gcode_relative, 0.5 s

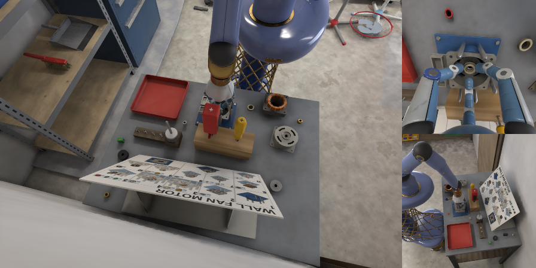R 416 -122 54, 1 -1 -100, 44 90 -1, 27, tips 0 -21 147, 19 11 147, -20 11 147. Base. Camera 823 -60 688, -41 -14 -90, -23 97 -5

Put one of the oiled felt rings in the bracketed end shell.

G91 G1 X0.0 Y-0.1 Z5.5 A0.0 B0.0 C0.0 S33.5
M100 (thumb) 0.0 -1.8 0.0
M100 (index) 1.3 0.4 -0.2
